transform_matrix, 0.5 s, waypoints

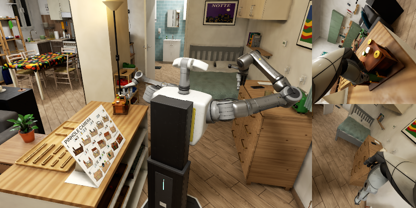R 546 -238 327, 0 0 -100, 100 0 0, 104, tips 9 -10 133, 25 112 135, 7 113 135, -11 113 131. L 350 651 115, -40 -16 -90, 54 -84 -10, 0, tips 16 -36 135, 19 -53 135, 7 -49 69, -12 -46 61. Base. Camera -930 -368 808, 79 44 -42, 49 -87 0
right matrix: 0.000 1.000 -0.002 0.546 1.000 0.000 0.000 -0.238 0.000 -0.002 -1.000 0.327; gripper: 0.104; thumb: 0.009 -0.010 0.133; index: 0.025 0.112 0.135; middle: 0.007 0.113 0.135; ring: -0.011 0.113 0.131
left matrix: 0.740 0.541 -0.401 0.350 0.526 -0.836 -0.156 0.651 -0.419 -0.096 -0.903 0.115; gripper: 0.000; thumb: 0.016 -0.036 0.135; index: 0.019 -0.053 0.135; middle: 0.007 -0.049 0.069; ring: -0.012 -0.046 0.061
base: 0.000 0.000 0.000

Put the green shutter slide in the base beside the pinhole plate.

right matrix: 0.000 1.000 -0.001 0.546 1.000 0.000 0.000 -0.239 0.000 -0.001 -1.000 0.327
left matrix: 0.740 0.540 -0.401 0.351 0.526 -0.836 -0.156 0.650 -0.419 -0.095 -0.903 0.115; gripper: 0.011; thumb: 0.015 -0.034 0.134; index: 0.015 -0.073 0.135; middle: 0.007 -0.047 0.078; ring: -0.010 -0.044 0.070
